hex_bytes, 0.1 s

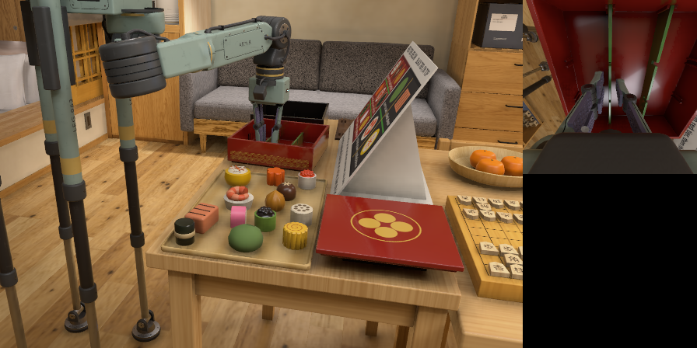R 23 335 1074, 0 100 0, 95 0 -31, 20. Base. Camera 1133, 1 37 93, 100 -2 0

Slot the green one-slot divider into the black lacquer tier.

800800774800800800D55800800800
